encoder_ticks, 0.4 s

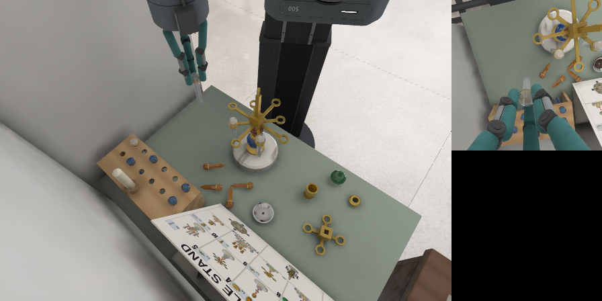R joints -16 71 18 115 -14 54 -72, 394 -219 309, 1 -1 -100, -3 100 -1, 21. Torso joints 876. Base. Camera 792 -33 706, -48 -17 -86, -21 97 -7
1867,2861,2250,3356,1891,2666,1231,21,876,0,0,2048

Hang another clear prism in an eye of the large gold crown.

1776,2945,2140,3524,1905,2608,1337,16,876,0,0,2048
